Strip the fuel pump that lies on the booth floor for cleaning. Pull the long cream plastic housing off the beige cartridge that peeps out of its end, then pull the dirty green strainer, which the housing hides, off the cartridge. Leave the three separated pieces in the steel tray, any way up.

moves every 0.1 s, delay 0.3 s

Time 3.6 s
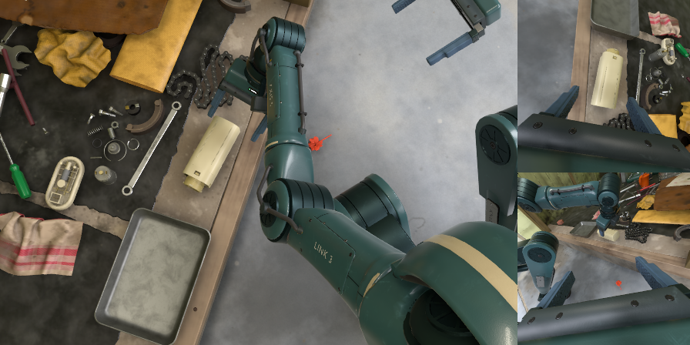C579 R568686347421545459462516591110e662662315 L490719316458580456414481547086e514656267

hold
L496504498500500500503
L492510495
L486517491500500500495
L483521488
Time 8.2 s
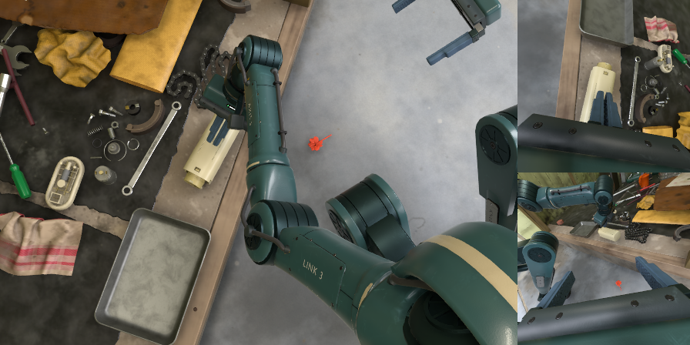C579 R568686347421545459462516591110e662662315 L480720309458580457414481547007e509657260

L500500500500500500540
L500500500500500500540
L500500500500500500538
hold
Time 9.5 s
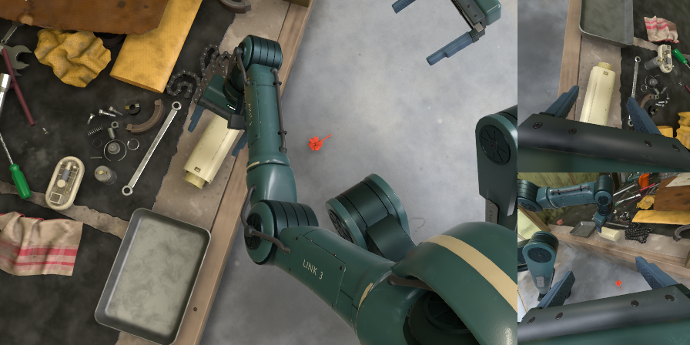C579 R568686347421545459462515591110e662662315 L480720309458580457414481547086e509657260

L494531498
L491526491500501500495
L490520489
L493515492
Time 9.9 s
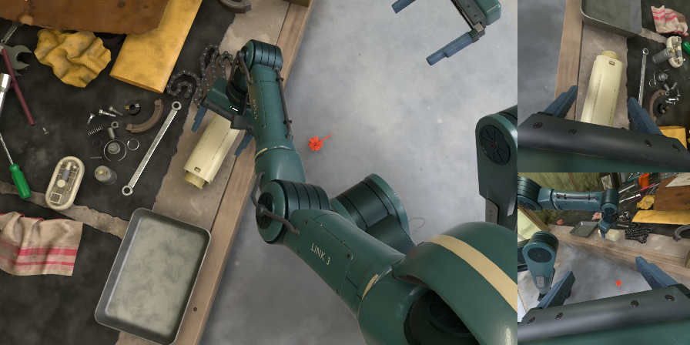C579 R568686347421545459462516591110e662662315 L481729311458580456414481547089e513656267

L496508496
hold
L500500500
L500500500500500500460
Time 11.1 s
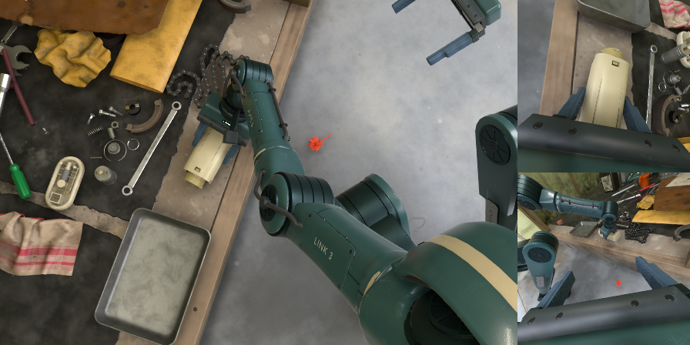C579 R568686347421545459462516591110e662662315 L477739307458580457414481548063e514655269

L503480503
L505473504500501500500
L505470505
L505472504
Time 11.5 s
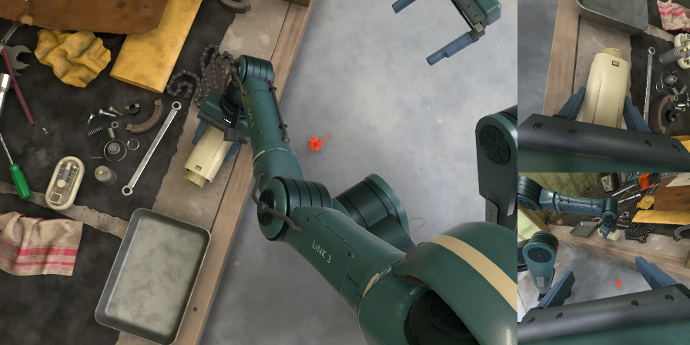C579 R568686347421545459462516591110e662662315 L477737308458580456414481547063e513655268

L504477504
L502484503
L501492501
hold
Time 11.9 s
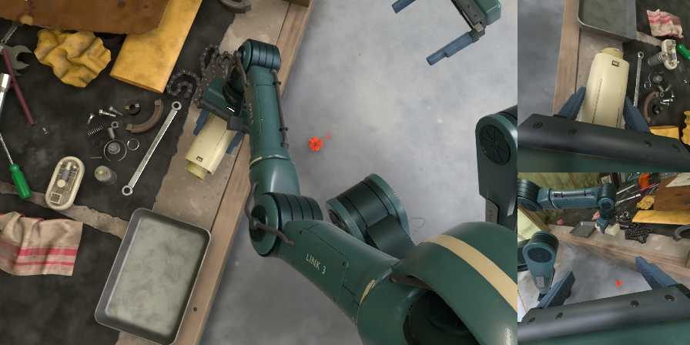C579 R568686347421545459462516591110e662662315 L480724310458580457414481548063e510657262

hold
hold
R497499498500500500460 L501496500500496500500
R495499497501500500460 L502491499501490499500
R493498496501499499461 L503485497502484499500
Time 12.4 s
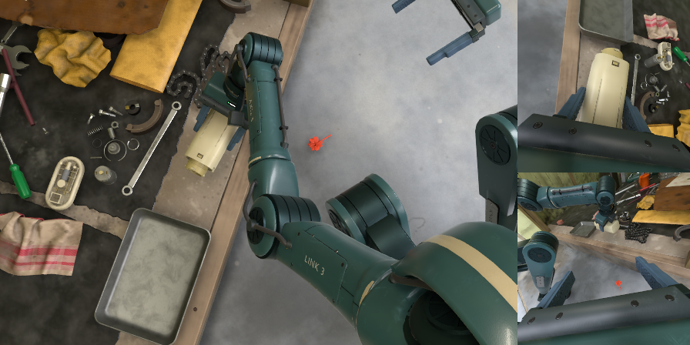C579 R568686347421545459462516591110e662662315 L480721310458580457414481548063e509656262

R492498495501499499500 L505482496502480499500
R491498494501500499500 L505483497502480499500
R492498495502500499500 L504485498501481499500
R492498495 L504486498501483498500e479487501
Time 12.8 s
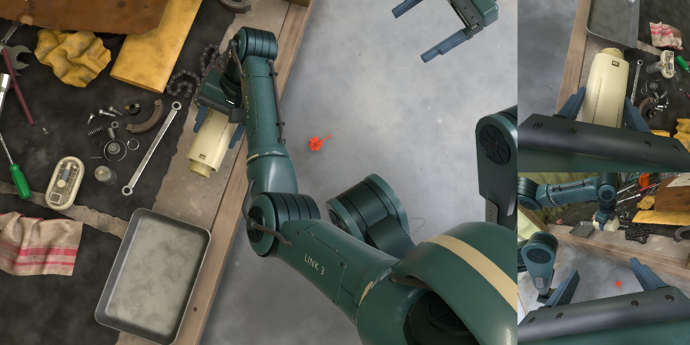C579 R566686347421546459461515591087e661662315 L481717310465581453409481536063e509656263

R489497493502499499500 L506485497502480498500e461476498
R484497491502499499500 L506482494501475498500e458471496
R481496489503499499500 L508482495501472497500e468474497
R480496487503499498500 L508483496501471497500e477481495
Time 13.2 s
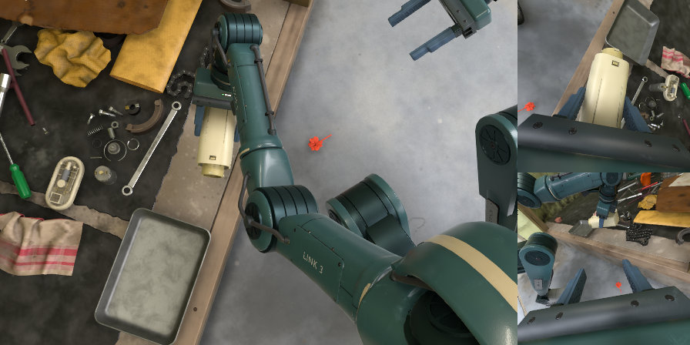C579 R563685344422548459461514591066e660662315 L483711309480583447402482509063e506653265

R480495488503499498500 L508485497501472497500e483486493
R479495488503499498500 L507486497501472497500e486490491
R480495488504499498500 L507487498501472497500e487492489
R480496487504499498500 L506487498500472496500e487492487
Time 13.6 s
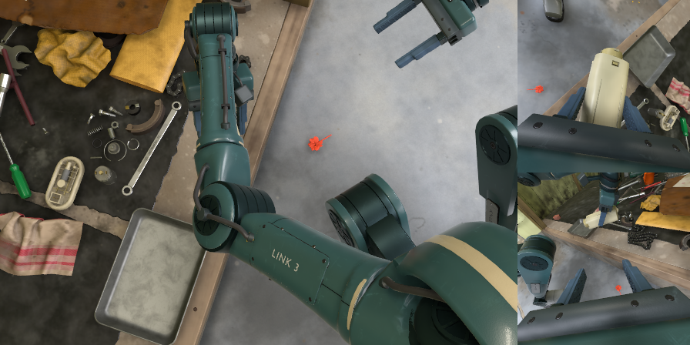C579 R555683340424551460460511591066e655663315 L485704307502584445405484472063e492643263

R479496487503499498500 L506487499500472496500e486491486
R479495487503499498500 L506487499500472497500e486490483
R479495487503499498500 L507487499499472497500e486490481
R480495488503499498500e485497505 L506487499499472496500e486489479
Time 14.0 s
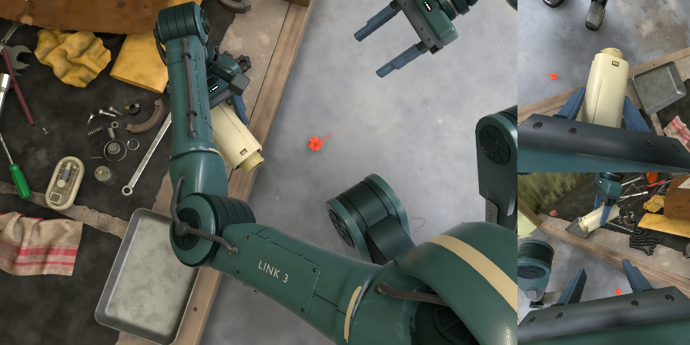C579 R546681335426555461459508591066e649663316 L488698306526584452424487436063e487640259

R479496487503499498500e487495511 L506487500499472495500e488492478
R480495488504499499500e487494511 L505487500498472495500
R480496488503499499500e486494509 L505488500498473495500
R481495488503499498500e486492511 L505488500498473496500
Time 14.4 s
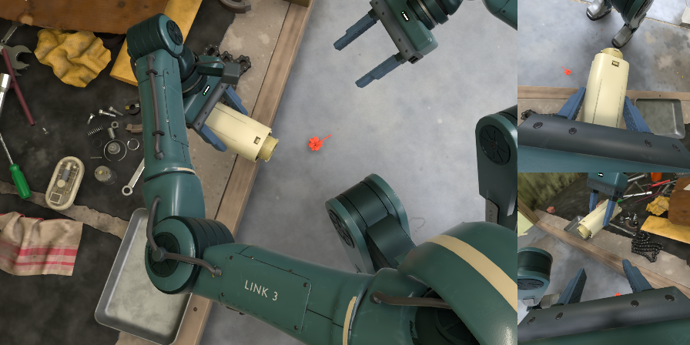C579 R538680330428559462457506590066e642662317 L491693306544582464451489414063e481635251

R483496489503499498500e488490514 L504488501498472495500
R485496491502499499500e490490515 L504488501497472495500
R488497493502499499500e492491512 L503489500497474495500
R491498494e493492509 L503490500498476495500
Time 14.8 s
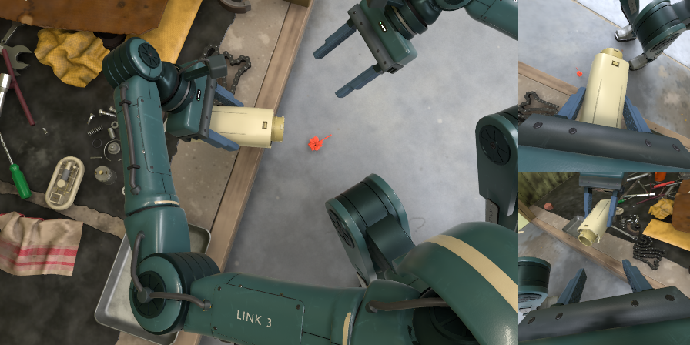C579 R529678325431563464456502590066e636660322 L493688306561578486493488401063e478635241

R493498495e494494507 L502492501498481496500e502501479
R494499496501500499500e495495507 L502494501498487497500
R495499497e496496505 L501496500499492498500
L500498500
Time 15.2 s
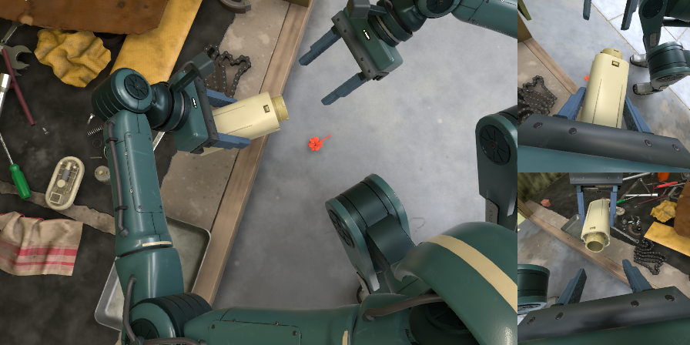C579 R524677322432565465455500589066e633656327 L494684306567574505526484405063e477633229

hold
hold
hold
Re501497504
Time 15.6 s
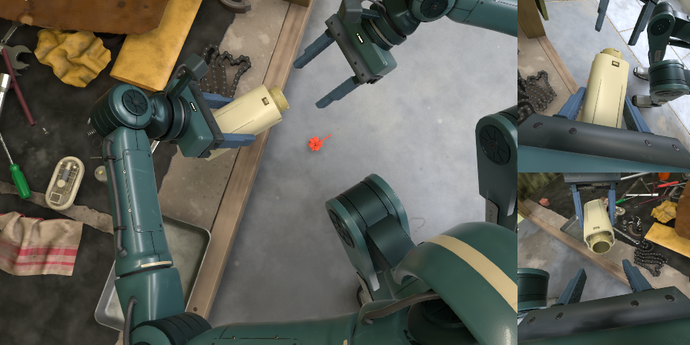C579 R521676320433566466455500589066e631654329 L495681306567572516542480411063e477634225

Re503492511
Re503489515
R496500499
R489500495499499501500e490495503
R481501492
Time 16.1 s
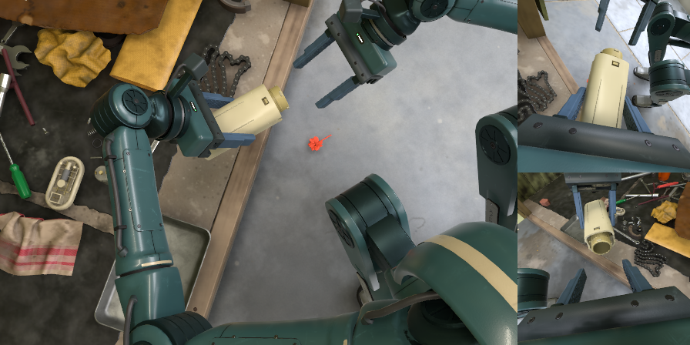C579 R521676320433566466455500589066e632653331 L495682306567572516542480411063e477634225

R478502490e479495497
R478502489e480492500
R481502491e483491502
R487502494
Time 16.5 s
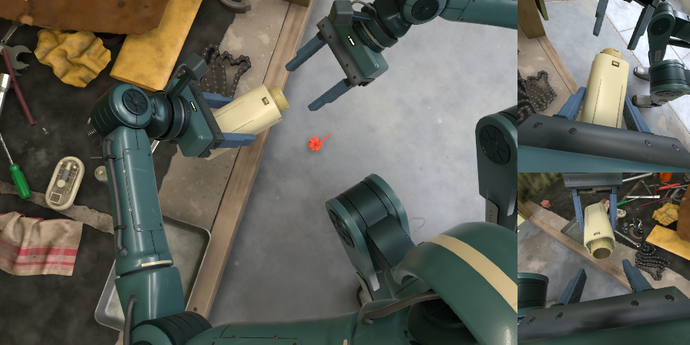C579 R517676319433565465454500589066e628650333 L495682306567572516542480411063e477634225

hold
hold
hold
R500500500500500500460
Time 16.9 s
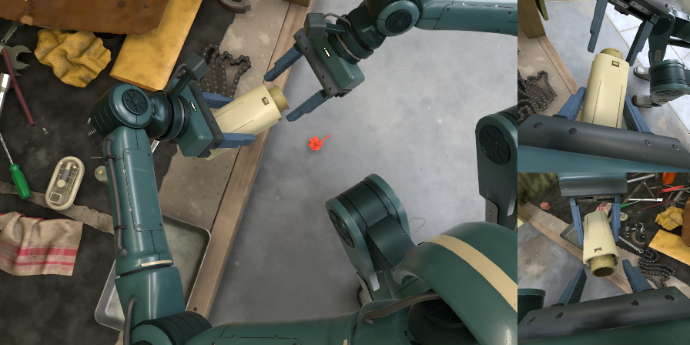C579 R509677315433565465454500589066e621647333 L495682306567572516542480411063e477634225

R500500500500500500460
R500500499500500500460
R500500499500500500460
R500500500500500500460
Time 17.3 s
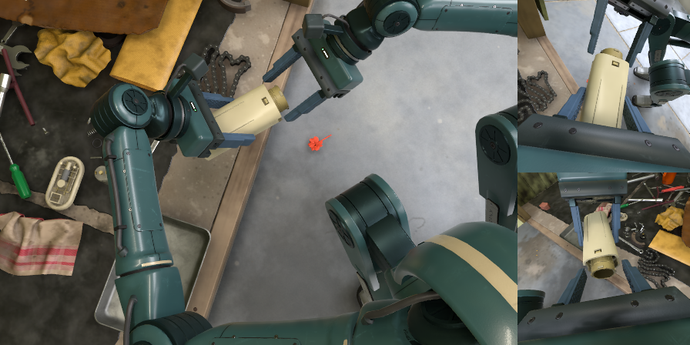C579 R509677315433565465454500589060e621647333 L495682306567572516542480411063e477634225

R500500500500500500490
R500500500500500500490
R500500500500500500490
hold
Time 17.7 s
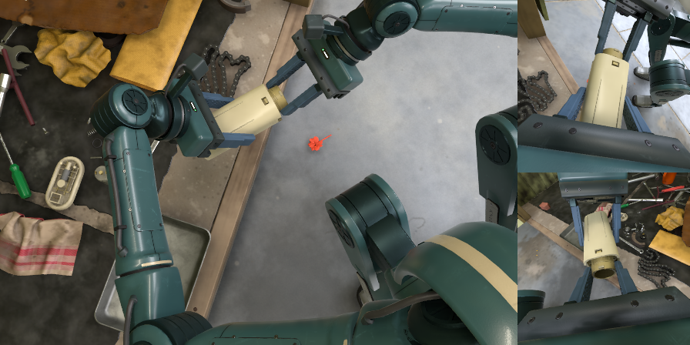C579 R509677315433565465454500589039e621647333 L495682306567572516542480411063e477634225

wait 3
L495500497
L490501494
L484502492
L482502491
L477503488
L470504484
L464505481500500501500
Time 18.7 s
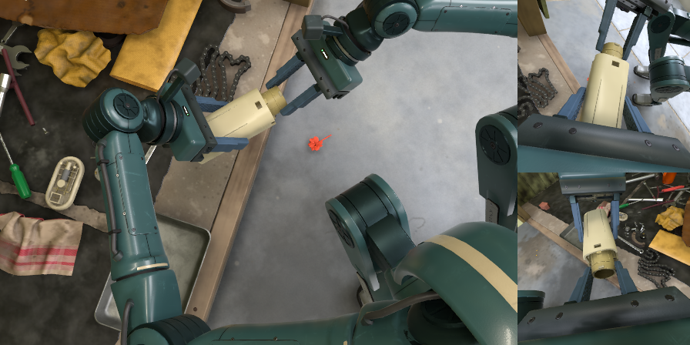C579 R509677315433565465454500589039e621647333 L492682305567572516542480411063e477633224

L461506480
L462506480
L465505481
L472504485
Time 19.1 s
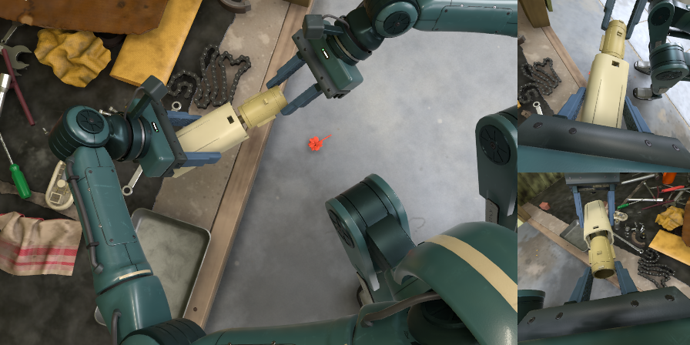C579 R509677315433565465454500589039e621647333 L479684298567572516542481411063e476631223

L480503489
L490502495
hold
hold
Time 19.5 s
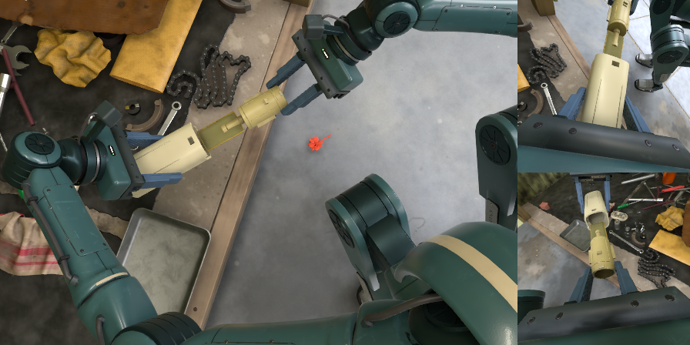C579 R509677315433565465454500589039e621647333 L466686291567572516542481411063e474629225

hold
L499503496500496500500
L498506492499491500500
L497511488499484500500
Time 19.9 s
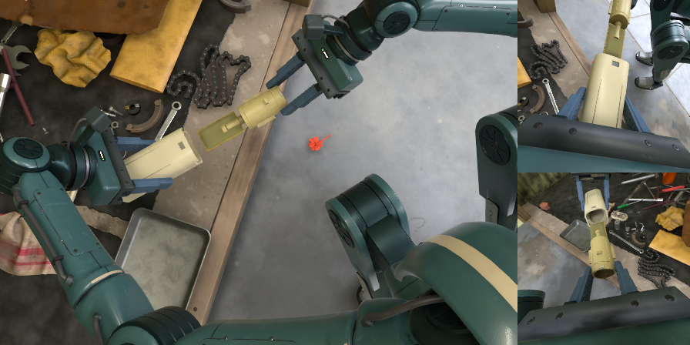C579 R509677315433565465454500589039e621647333 L462686290567572516542480411063e474629226

L496515484499479501500
L495517480498475500500
L494518478498473500500
L493519478498472500500
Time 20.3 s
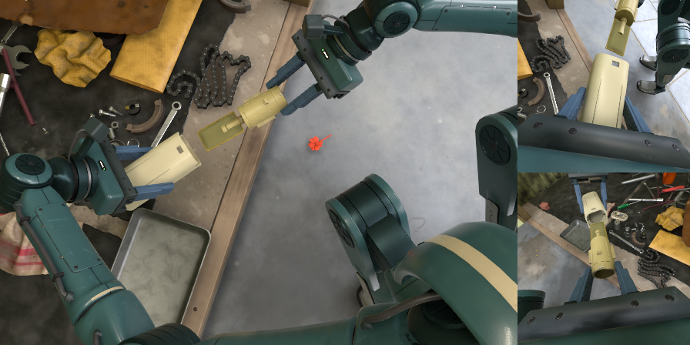C579 R509677315433565465454500589039e621647333 L461689287564573523553480418063e475629220

L493520478498472501500
L493521477498472501500e507480470
L493520477498472500500e507483475
L493521476497472500500e510488477
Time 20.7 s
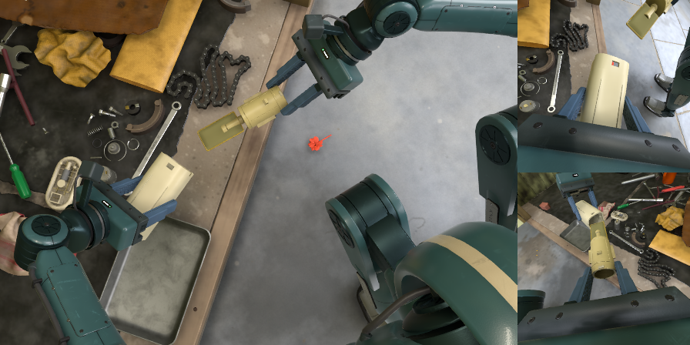C579 R509677315433565465454500589039e621647333 L459697278551575543580478444063e477624204

L493521475497472500500e512494479
L492522474498472501500e514498480
L492524474498473501500
L492530475498475501500
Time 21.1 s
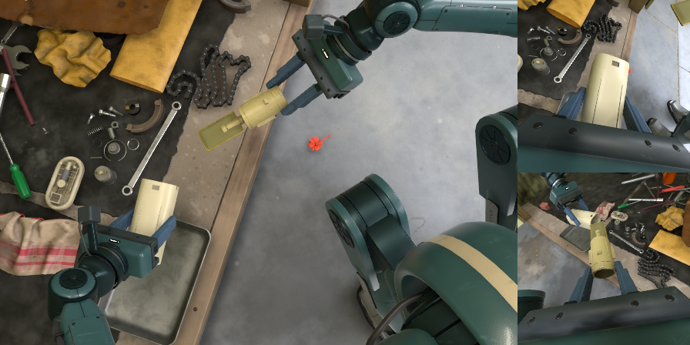C579 R509677315433565465454500589039e621647333 L455705268529577557596478482063e481617193

L493534479498478500500
L495531486499485500500
L497523494499493501500
L499512498
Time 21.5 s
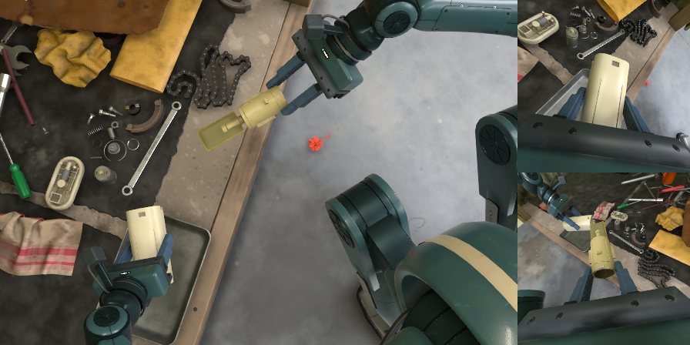C579 R509677315433565465454500589039e621647333 L452715257504579561596480520063e487619186

L500504499
hold
hold
L501508499
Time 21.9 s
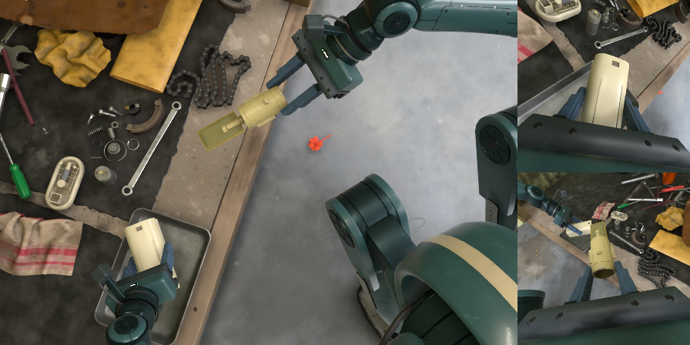C579 R509677315433565465454500589039e621647333 L451726253495580560592481534063e490626186

L501516498500499500500
L501524498
L499526499500499500500
L500523499
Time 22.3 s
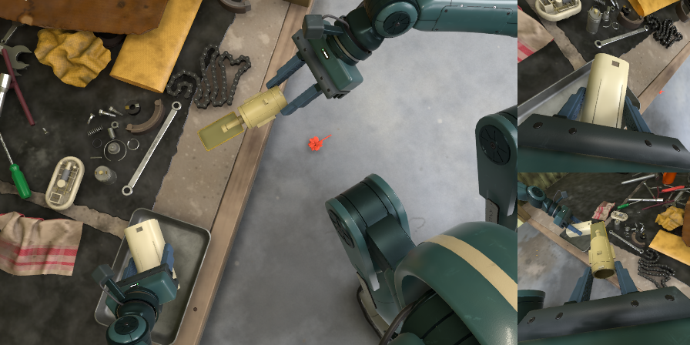C579 R509677315433565465454500589039e621647333 L451727253495580559592481534063e491627186

L500516500
hold
L500503500500500500514
L500501500501500501511
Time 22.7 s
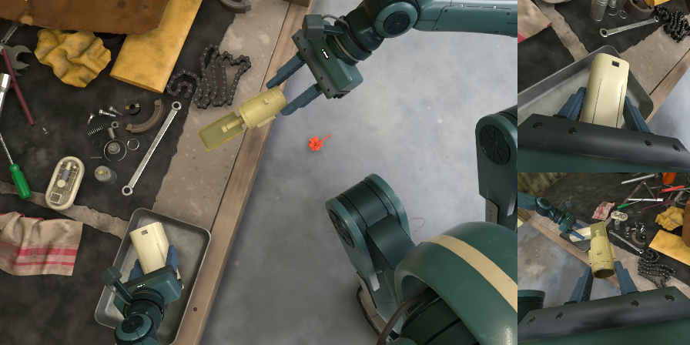C579 R509677315433565465454500589039e621647333 L451737252495580560592480535063e495637190

hold
L499499500500500500500
hold
L500500500
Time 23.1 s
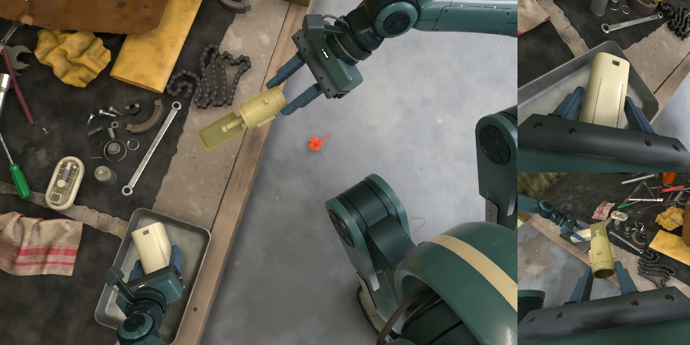C579 R509677315433565465454500589039e621647333 L451739253495580560592480535074e496639192

hold
hold
L500492500
L500482500
L500468500
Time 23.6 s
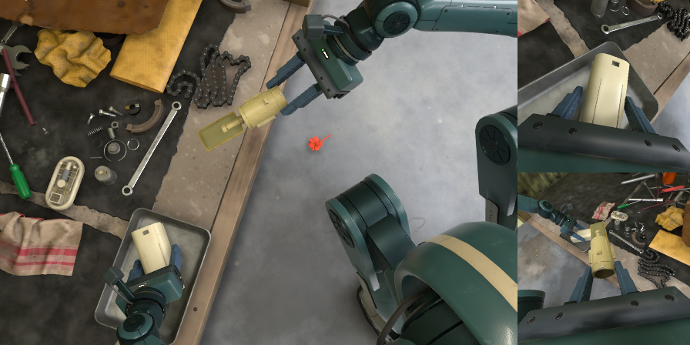C579 R509677315433565465454500589039e621647333 L451739253495580560592480535074e496639192

L502459501500502500486
L505451507501507500500e482454486
L508449515502513501500
L510454523503520502500
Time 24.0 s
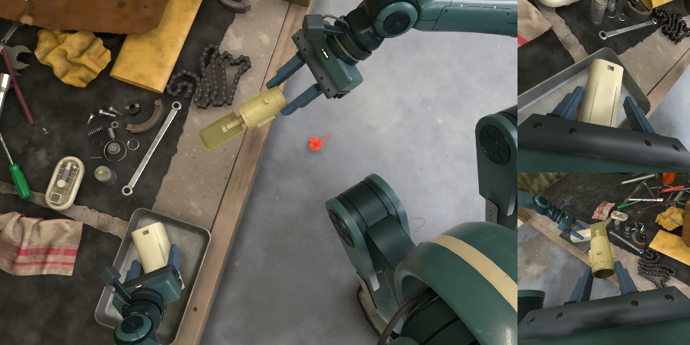C579 R509677315433565465454500589039e621647333 L451732252494580559592481535074e493632188

L512461527504525502500
L512465528504527503500
L512465528504528503500
L512466527504528503500
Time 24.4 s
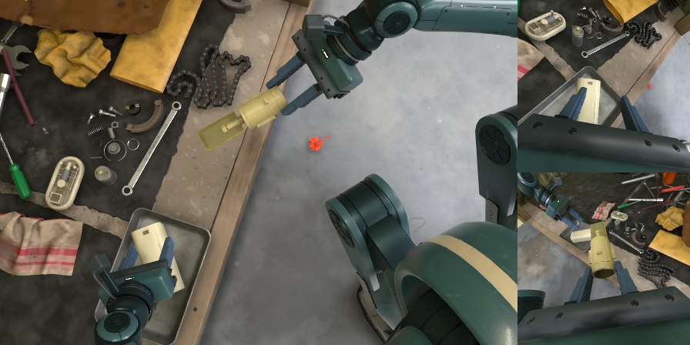C579 R509677315433565465454500589039e621647333 L454711258503579561597482519060e486615184

L512466528504528503500e483487518
L511467527504527503500e481485522
L511467525504527503500e483487522
L509468522504525503500e489497518
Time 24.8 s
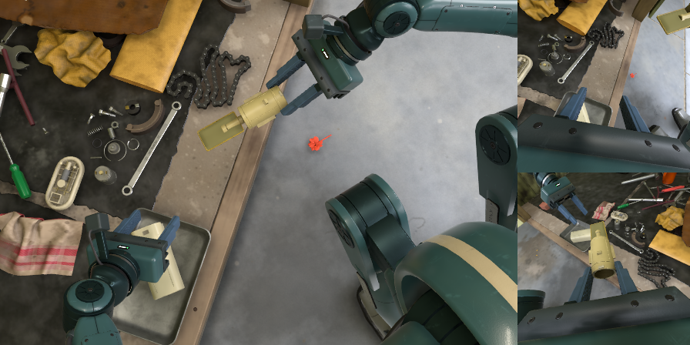C579 R509677315433565465454500589039e621647333 L458699268522576561597485484060e481610188

L508471520503523503500e495512514
L509471521503523503500e498526516
L510471523503525503500e498533523
L515474525503523502500e497529527
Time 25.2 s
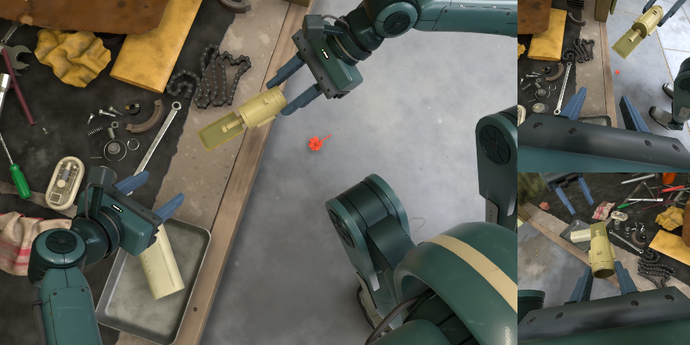C579 R509677315433565465454500589039e621647333 L463683280544574551581492443060e475606197

L523482527503520502500
L526491524502514502500
L522499518501507501500
L514502510501502500500
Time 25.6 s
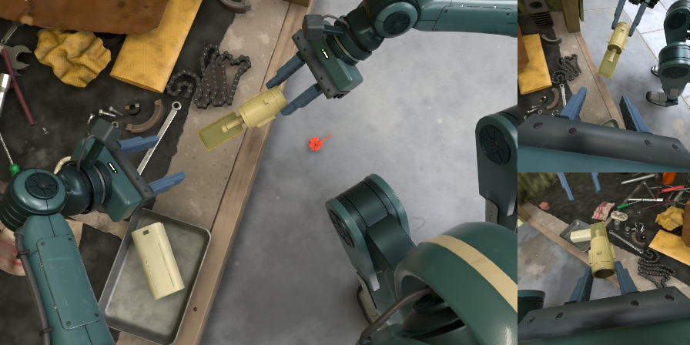C579 R509677315433565465454500589039e621647333 L468672290557574537557497418060e474617206

L507502504
hold
hold
hold
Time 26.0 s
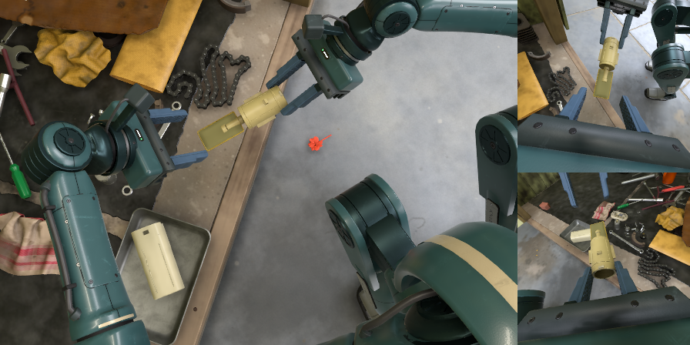C579 R509677315433565465454500589039e621647333 L477670297560574530546499411060e474623212

L504507503
L510514506500500499500
L516521509
L518523510
L517521509
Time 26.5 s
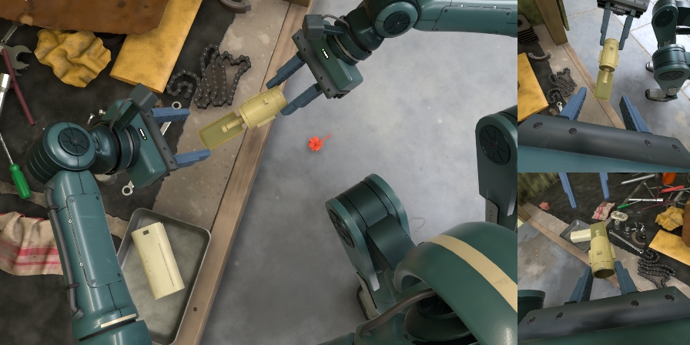C579 R509677315433565465454500589039e621647333 L478671298560574531546500411060e474623212

L513515507
L506508503
hold
L500500500
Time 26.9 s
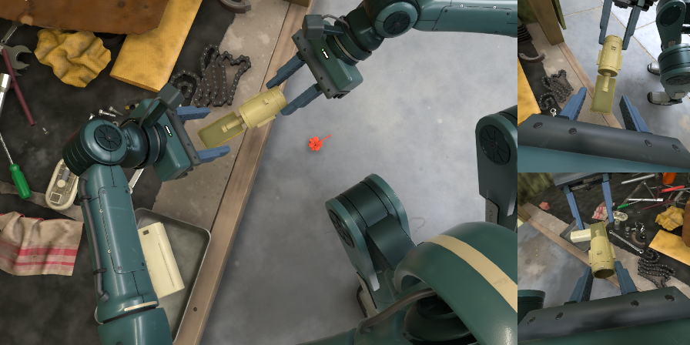C579 R509677315433565465454500589039e621647333 L486680302561573531546499411060e476629215

L500499500500500500460
L500500500500500500460
L499500500500500500460
L500500500500500500460
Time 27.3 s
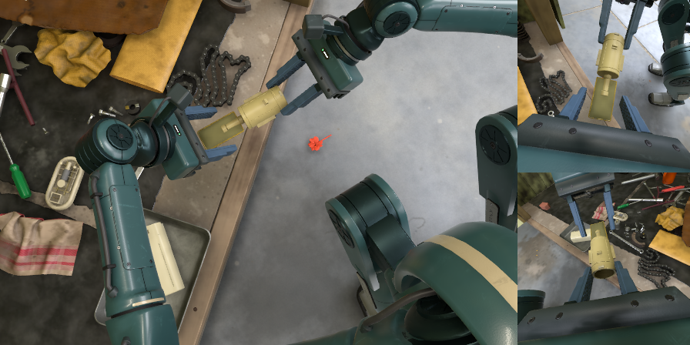C579 R509677315433565465454500589039e621647333 L487682302561573531546499411060e477631215

L500500500500500500460
hold
hold
hold
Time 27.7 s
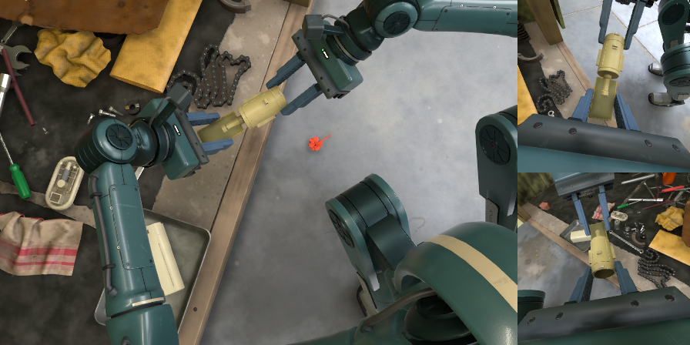C579 R509677315433565465454500589039e621647333 L487682302561573531546499411038e477631215

L495501498
L490501495
L482502491
L481503489
L481503489
L483503491
